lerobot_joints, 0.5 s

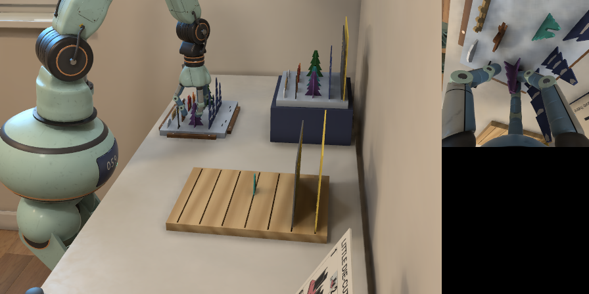R joints -42 23 129 -15 24 55, 258 245 61, 0 -2 -100, 100 1 0, 18, tips 0 -35 146, 7 5 145, -6 5 145. Torso joints 282. Base. Camera 629 -1348 712, -17 89 -43, 98 17 -3
{"j1.pos": -42.0, "j2.pos": 23.1, "j3.pos": 129.4, "j4.pos": -14.9, "j5.pos": 23.5, "j6.pos": 54.7, "grip.pos": 13, "thumb_x.pos": 0.0, "thumb_y.pos": -35.0, "thumb_z.pos": 146.2, "index_x.pos": 6.7, "index_y.pos": 5.1, "index_z.pos": 144.8, "middle_x.pos": -6.4, "middle_y.pos": 4.8, "middle_z.pos": 144.8, "t1.pos": 282.3, "forward.pos": 0.0, "left.pos": 0.0, "turn_left.pos": 0.0}

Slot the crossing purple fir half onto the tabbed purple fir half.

{"j1.pos": -41.9, "j2.pos": 23.3, "j3.pos": 129.4, "j4.pos": -15.0, "j5.pos": 23.3, "j6.pos": 54.7, "grip.pos": 21, "thumb_x.pos": 0.0, "thumb_y.pos": -35.1, "thumb_z.pos": 146.1, "index_x.pos": 14.2, "index_y.pos": 9.4, "index_z.pos": 143.6, "middle_x.pos": -14.0, "middle_y.pos": 9.2, "middle_z.pos": 143.6, "t1.pos": 282.2, "forward.pos": 0.0, "left.pos": -0.1, "turn_left.pos": 0.0}
